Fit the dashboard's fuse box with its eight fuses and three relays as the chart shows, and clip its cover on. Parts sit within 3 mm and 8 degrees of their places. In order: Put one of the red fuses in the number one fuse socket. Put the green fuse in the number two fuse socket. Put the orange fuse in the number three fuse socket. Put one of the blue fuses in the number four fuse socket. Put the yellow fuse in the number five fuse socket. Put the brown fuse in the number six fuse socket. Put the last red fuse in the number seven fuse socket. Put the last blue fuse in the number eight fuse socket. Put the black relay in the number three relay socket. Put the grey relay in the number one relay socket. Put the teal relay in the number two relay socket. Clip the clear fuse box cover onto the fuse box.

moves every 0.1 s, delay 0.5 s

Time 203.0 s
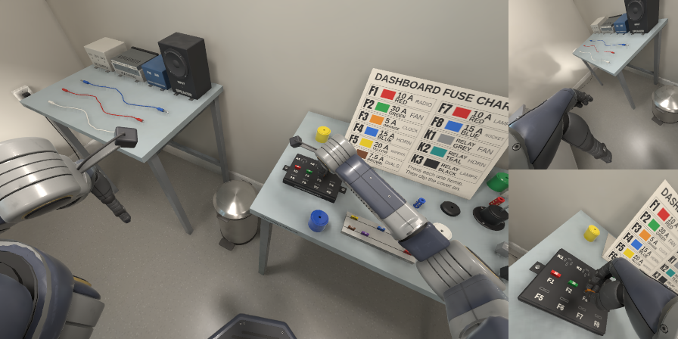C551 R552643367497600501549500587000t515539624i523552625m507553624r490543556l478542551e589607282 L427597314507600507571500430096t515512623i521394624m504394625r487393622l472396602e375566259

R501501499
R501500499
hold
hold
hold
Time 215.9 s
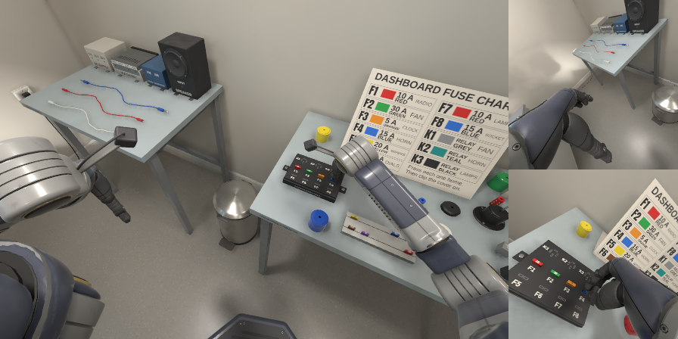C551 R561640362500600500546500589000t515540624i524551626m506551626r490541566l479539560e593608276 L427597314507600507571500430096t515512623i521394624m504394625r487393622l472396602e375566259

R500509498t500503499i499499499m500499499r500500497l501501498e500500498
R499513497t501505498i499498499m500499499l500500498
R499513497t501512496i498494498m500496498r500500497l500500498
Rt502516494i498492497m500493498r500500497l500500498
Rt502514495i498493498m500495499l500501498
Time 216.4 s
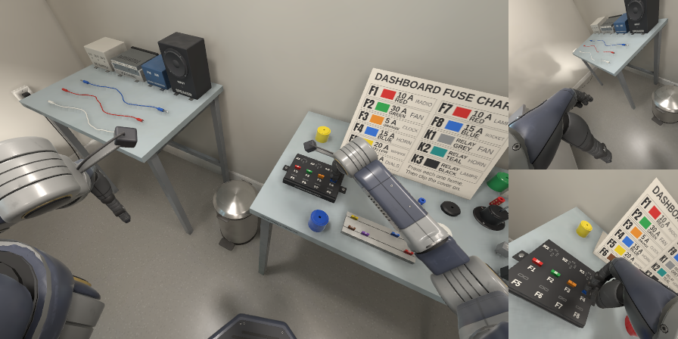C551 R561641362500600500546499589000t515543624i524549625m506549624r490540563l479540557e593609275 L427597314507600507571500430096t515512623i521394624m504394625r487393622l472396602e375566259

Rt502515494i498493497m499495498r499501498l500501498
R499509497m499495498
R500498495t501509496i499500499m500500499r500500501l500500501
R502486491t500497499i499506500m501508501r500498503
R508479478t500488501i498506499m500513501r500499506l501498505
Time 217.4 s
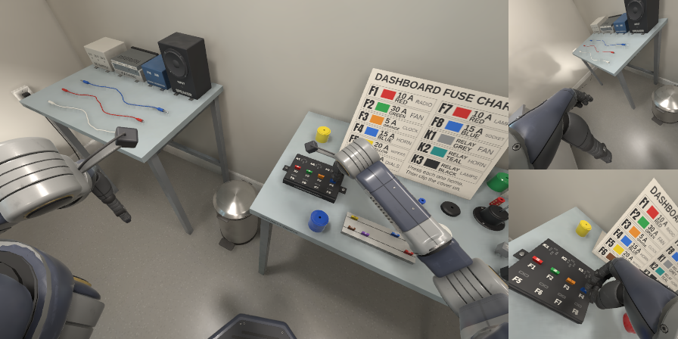C551 R563637357500600500546500589000t515541623i523554625m506555624r490539561l478540554e595609272 L427597314507600507571500430096t515512623i521394624m504394625r487393622l472396602e375566258

R507522477l500500502e492513465
R503524488e492509477
R501520496
R500513498
R500507499l501500500
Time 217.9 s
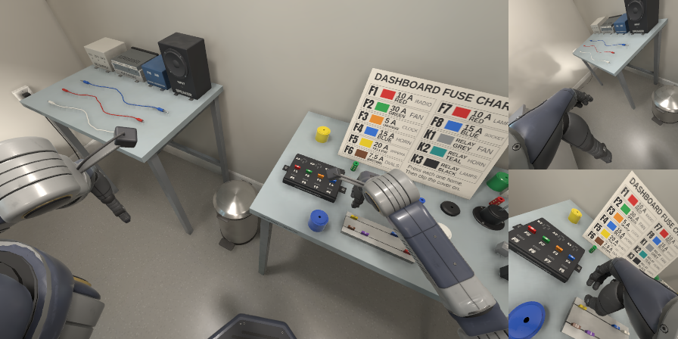C551 R570638335501600502545498589016t515531624i524562625m506562625r490540566l478539558e598617249 L427597314507600507571500430096t515512623i521394624m504394625r487393622l472396602e375566259

hold
hold
hold
hold
hold
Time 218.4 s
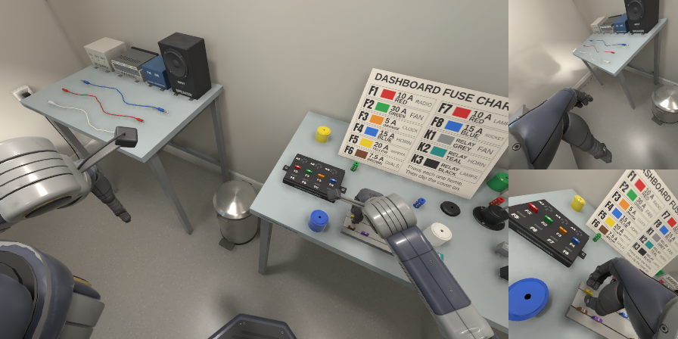C551 R571647332501600501545498589016t515531624i524562625m506562625r490540566l478539560e595620241 L427597314507600507571500430096t515512623i521394624m504394625r487393622l472396602e375566259

hold
R500500499t500504500i500495500m500496500
R500501499
Ri500494500m500496500
Rt500504500i500494500m500496500
Ri500494500m500496500
Rt500503500i500495499m500496500
Rt500499500i499498499m500495500
R500498499t500501500i499498499m501500500
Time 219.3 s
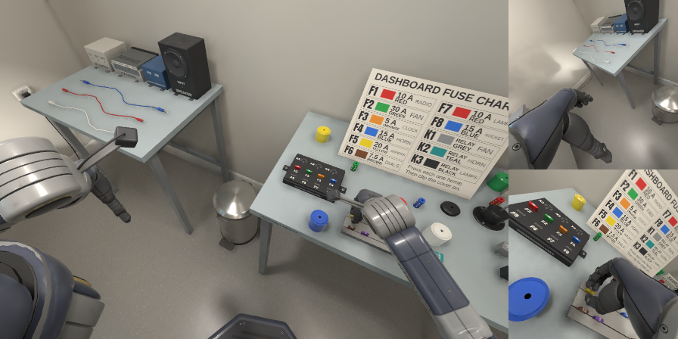C551 R571647332501600501545499589008t515534624i524557626m506558625r490540566l479539560e595620241 L427597314507600507571500430096t515512623i521394624m504394625r487393622l472396602e375566259

R499489500t501506498i499497499m500500499r500500499
R498480502t501511497i499495499m500499499r500500497l500500497
R491478508t501512497m499496498
R482479516t501510497i499494498r500500497
R472485525i498494498m499494497r500500497l501500498e500488546
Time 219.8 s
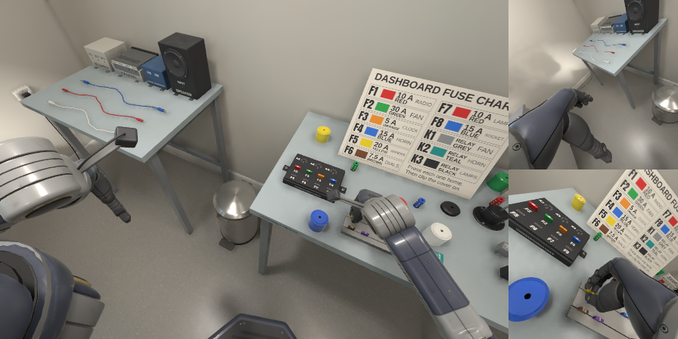C551 R571647332501600501545499589003t515535625i524553625m506553626r490540566l479539560e595620242 L427597314507600507571500430096t515512623i521394624m504394625r487393622l472396602e375566259

R467492531l501501498e495486550
R464497534r500500497l501501498e488487549
R462498534m500496498r500500497l500500498e482487546
R462499534e479486543
R464500533r500501497l500500498e477485539
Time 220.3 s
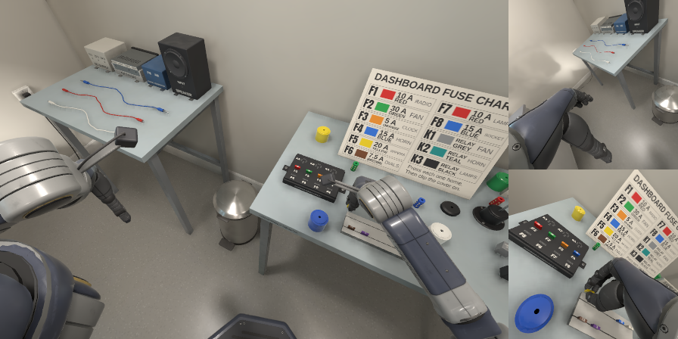C551 R563637339501600501545499589001t514537624i524552626m506555625r490540562l479539556e596616257 L427597314507600507571500430096t515512623i521394624m504394625r487393622l472396602e375566259

R467500529e477486533
R472501525e478488526
R478504520501501500500r499501499l500501499e481491519
R483505516e484493514
R490507509501500501500
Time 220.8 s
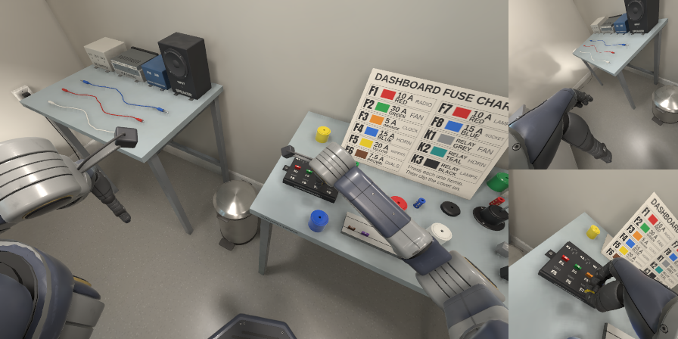C551 R543637358501600501545499589001t514537624i523552626m506554625r490540558l479540553e586608282 L427597314507600507571500430096t515512623i521394624m504394625r487393622l472396602e375566259

R496508503r500502499l500501499
R499505500
hold
hold
hold
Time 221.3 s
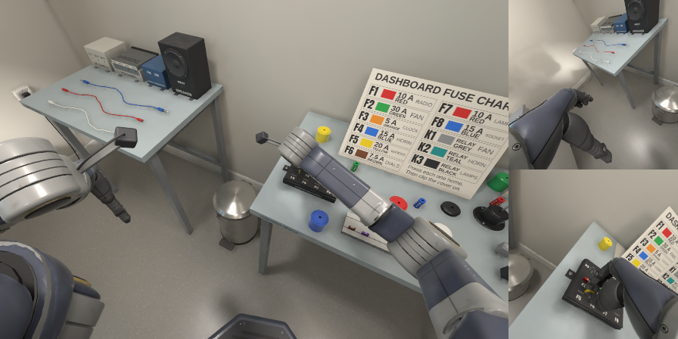C551 R531639369501600501546499589001t514537624i523552626m506554625r490541557l478541552e576604292 L427597314507600507571500430096t515512623i521394624m504394625r487393622l472396602e375566259

hold
hold
R501500499
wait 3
R501501499501505502500t501515495i498492497m500493497
R502502499502508503500t502520492i498489495m500491495
R502502499501506502500
R501502499t503521492m499491496
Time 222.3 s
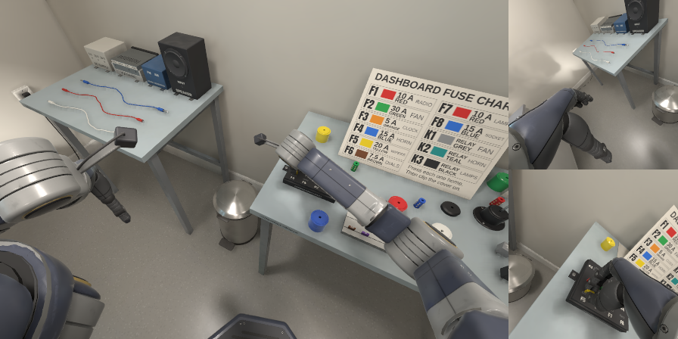C551 R531641369501600502546498589001t514537624i523552626m506554625r490543556l478542551e576604292 L427597314507600507571500430096t515512623i521394624m504394625r487393622l472396602e375566259

R500502499i497491497m499490496
R500503498
R501505498
R501508498t503519492i496489495m498490494
R501511498
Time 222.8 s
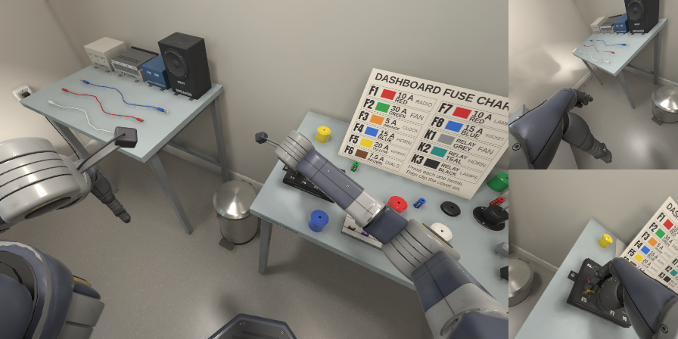C551 R531642369498600503553499585000t514538624i525550625m507554625r490543556l478542551e575605291 L427597314507600507571500430096t515512623i521394624m504394625r487393622l472396602e375566259

R501513497
R501512497
R501510497499500500500m500491496
R501505498
R501500498
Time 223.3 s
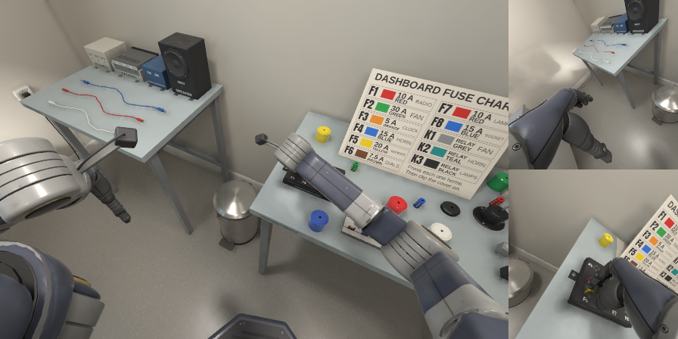C551 R531643370498600504553498585000t514539624i524551626m506553624r490543556l478542551e575606291 L427597314507600507571500430096t515512623i521394624m504394625r487393622l472396602e375567259

R501499498
hold
hold
R501499498t502515495i498491497m498493497
R501498499t501505499i499497499m499497499
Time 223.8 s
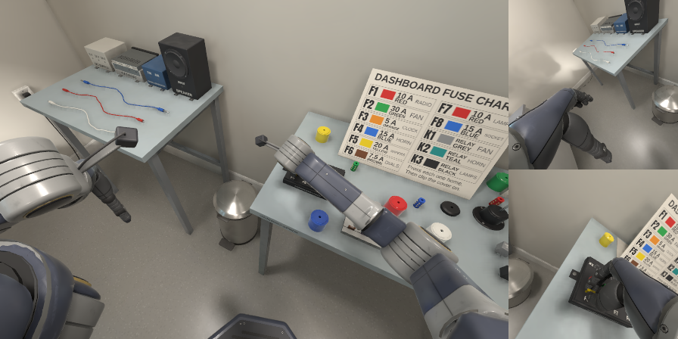C551 R531644369498600504553498585000t514539624i524551626m507553624r490543556l478542551e574606291 L427597314507600507571500430096t515512623i521394624m504394625r487393622l472396602e375566259

Rt500499500i500501500m500501500
Rt500498500i500503500m501502500
R501498499t500497499m501503499
R501497499500499500500t500496499i500504499m501504499
R500491499499495499500t500496500i499507500m500505500r500498504l501498502
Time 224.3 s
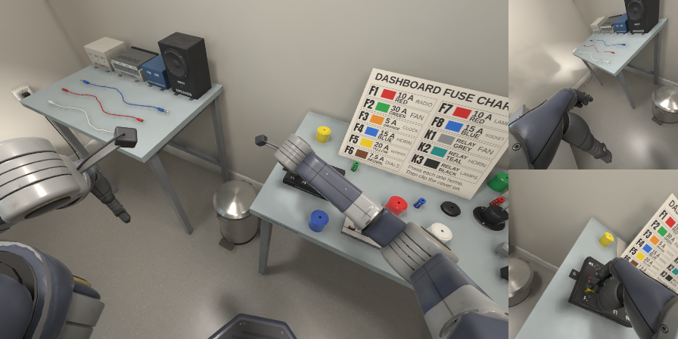C551 R531644369498600503553498585000t514538624i524552626m507554625r490543556l478542551e574606290 L427597314507600507571500430096t515512623i521394624m504394625r487393622l472396602e375566259

R500487499497492498500t500498501m499504501r500499504l500499502e505490507
R500490499t501500501i500504500r500498507l501498506
R501496499499498499500r500500504l500499503
Rr500500504l501498504
Rr500500502l500499503
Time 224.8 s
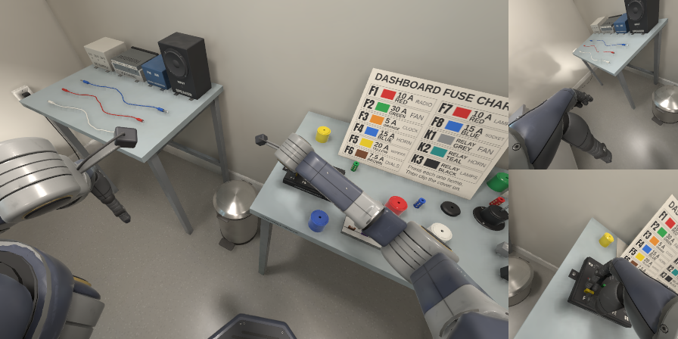C551 R531642369498600502550499586009t514533623i524557625m508559624r490543557l478542551e575606291 L427597314507600507571500430096t515512623i521394624m504394625r487393622l472396602e375566259

Rt500504500i500496500m499496500r500499503l500500504
Rt500505500i500495500m499495500
R501500499t500505500i500495500m500495500
Rt500505500i500495500m500495500
Rt500504500i500495500m500495500
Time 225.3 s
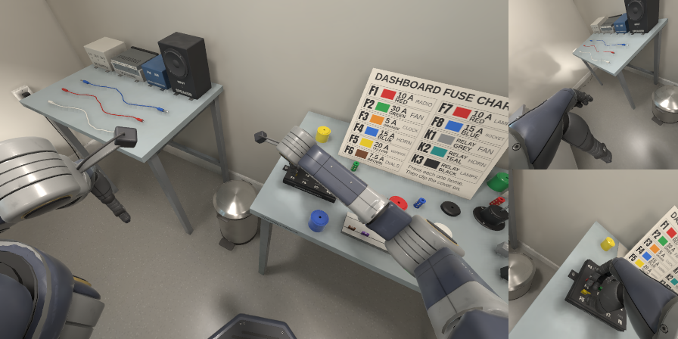C551 R531639369500600500546500589012t515533624i524561625m507561625r490541564l479539557e576603292 L427597314507600507571500430096t515512623i521394624m504394625r487393622l472396602e375566259

Rt500504500i500495500m500495500
Rt500503499i499497499m500498499l501500499
R500500499t501509497i498495498m500496498r500500498l501500498
R500501499t501515494i498493497m499493496r500500497l501500497
R501503499t500507498i499496499m500497499r500500497
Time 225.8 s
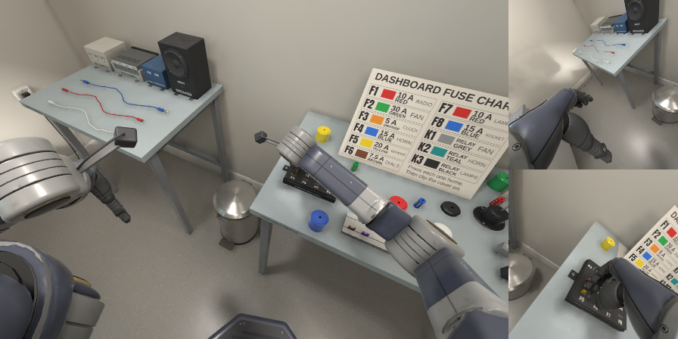C551 R531640369500600500546500589000t515540624i524554626m506553625r490540566l478539560e576603292 L427597314507600507571500430096t515512623i521394624m504394625r487393622l472396602e375566259

R501506499t500503500i500498500m500498500r500500497l500500497
R501510498m500499500r500500497
R500514497t501506498i499497499m500498500r500501498l500501498
R500513497t501507497
Rt501508497i499497498
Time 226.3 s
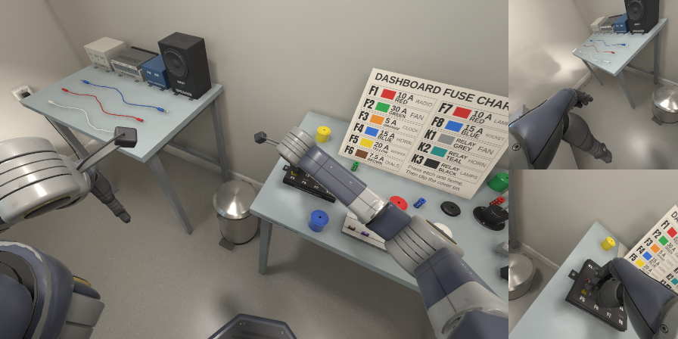C551 R531640369500600500546500589000t515543624i524551625m506550625r490540563l479539557e576604292 L427597314507600507571500430096t515512623i521394624m504394625r487393622l472396602e375566259

Rm500499500
hold
R501510496t501508498
R504502492t501503499i499500500m500502501r500500502l500500501
R509492487t500495500i501506501m500508502r500500504l500499503
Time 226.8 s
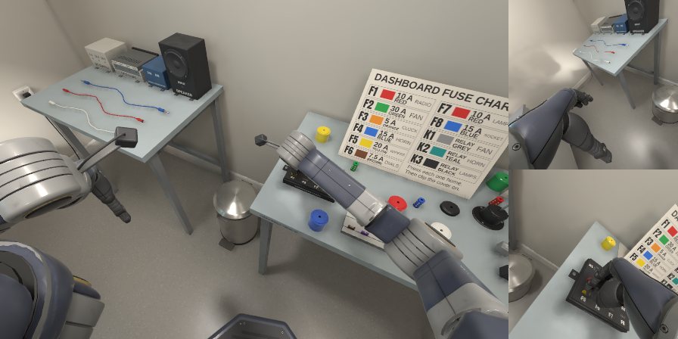C551 R531642370500600501546499589000t515542624i523550625m506548623r490541560l479540555e576605292 L427597314507600507571500430096t515512623i521394624m504394625r487393622l472396602e375567260

R517488478t499489500i501508500m500512501r500499505l500499504
R525488468501500500500i501509500r500499503l501499503e523510477
R530493461i500507500r500500502l500500502e526513468
R532497458t500497500i499504500l500500501e524516461
R533500458e521517457
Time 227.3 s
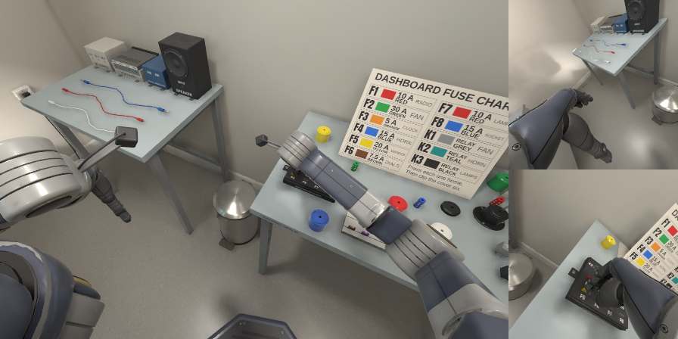C551 R533640367500600500546500589000t515542624i524553625m506552625r490541562l479540556e578605290 L427597314507600507571500430096t515512623i521394624m504394625r487393622l472396602e375566259

R534500458e518516453
R533501458m500501500e514515450
R532502460500500499500e510513448
R529505464e505511449
R524509469e502508453
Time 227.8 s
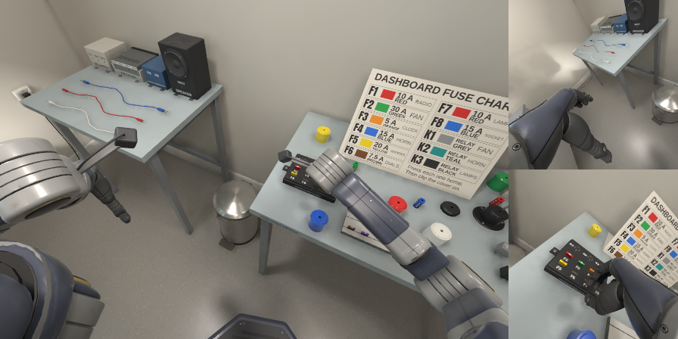C551 R548637347500600501546499589015t515532624i524562625m506562625r490540566l478539559e590613272 L427597314507600507571500430096t515512623i521394624m504394625r487393622l472396602e375567259

R517515478e500505463
R510518487500500500500
R504516494
R501512498
R500507499
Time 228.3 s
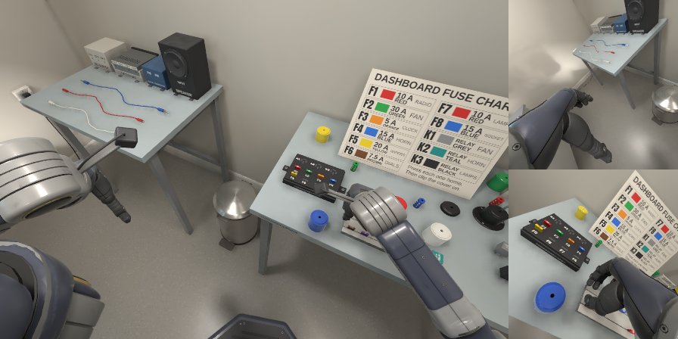C551 R564640328501600502546498589015t515532624i524562625m506563625r490540566l479539559e594620244 L427597314507600507571500430096t515512623i521394624m504394625r487393622l472396602e375567259

hold
hold
hold
hold
hold
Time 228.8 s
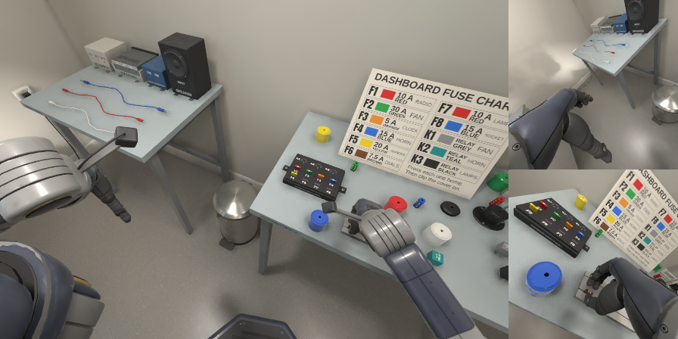C551 R567647324501600502546498589015t515532624i524562625m506563625r490540566l479539559e594621235 L427597314507600507571500430096t515512623i521394624m504394625r487393622l472396602e375566259

hold
Rt500504500i500496500m500496500
R501501499
Rt500504500i500495500m500496500
R500500499t500504500i500495500m500496500
Ri500495500m500496500
Rt500504500i500495500m500496500
Rt500499500i500495500m500495500
R500498499t500502499i500499499m500499499
R500491499t501507497i499498498m500498498r500500499l500500499
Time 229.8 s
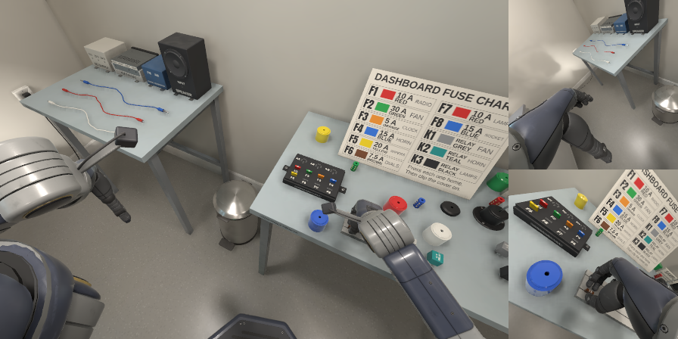C551 R567647324501600502546498589007t515536624i524558625m506559625r490540566l479539559e594621235 L427597314507600507571500430096t515512623i521394624m504394625r487393622l472396602e375566259

R499482501t501513496i499497498m500498498r500500497l501500497
R494478509t501511497
R489479517r500500497
R482485526t501508497i499495498m499496498r500500497l501500498e502492546
R477491534l500500498
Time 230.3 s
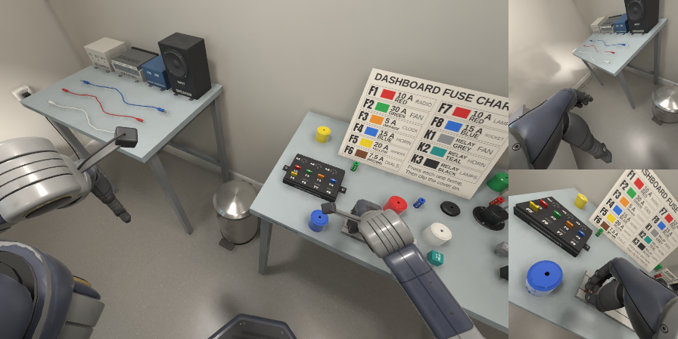C551 R567647324501600502546498589003t515536624i524553626m506554625r490540566l478539559e594621236 L427597314507600507571500430096t515512623i521394624m504394625r487393622l472396602e375567259

R475495538r499500497l500500498
R473498539r499500497l500500498
R473499538
R475500537r500501497l500501498e488483540
R478501533
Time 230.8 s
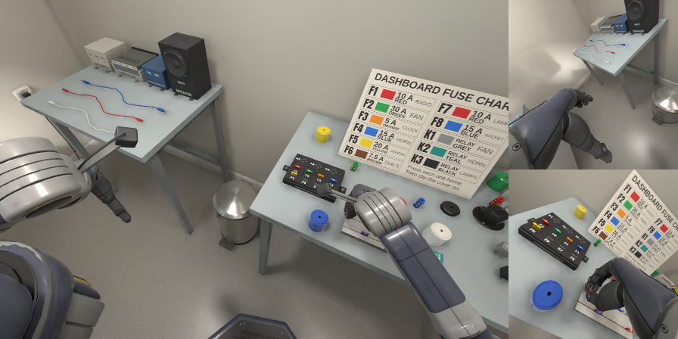C551 R561637334501600501546498589001t515539624i524554625m506555625r491540562l479539556e593618256 L427597314507600507571500430096t515512623i521394624m504394625r487393622l472396602e375566259

R482502528
R486504522r500501499l500501499
R489506517
R493507510
R498507503r500501499l500501499
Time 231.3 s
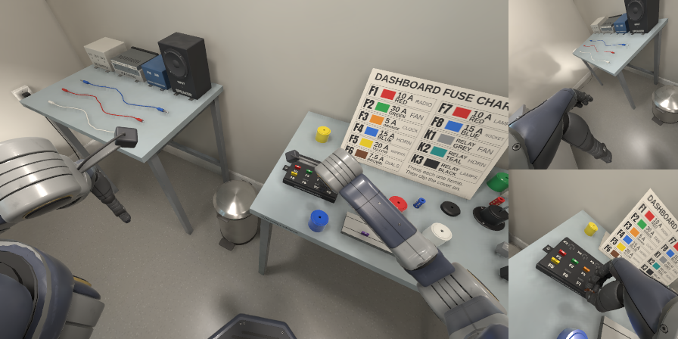C551 R547636355501600501546499589001t515538624i524554625m506555625r490540558l479540553e587610279 L427597314507600507571500430096t515512623i521394624m504394625r487393622l472396602e375566259

R500505500
hold
hold
hold
hold
